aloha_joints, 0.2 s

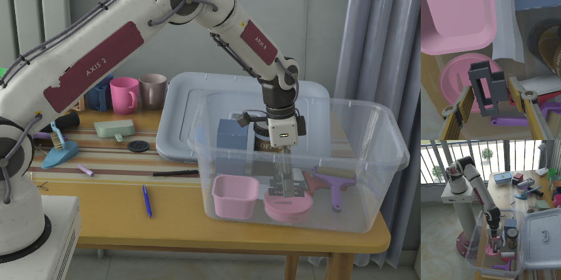R joints 54 53 79 -9 40 44, 380 -543 69, 0 -18 -98, 100 -2 0, 58. Camera -799 -334 779, 89 -2 -46, 0 -100 4
[0.940, 0.929, 1.385, -0.166, 0.691, 0.773, 0.40]

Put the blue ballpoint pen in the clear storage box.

[0.933, 0.858, 1.404, -0.157, 0.743, 0.767, 0.40]
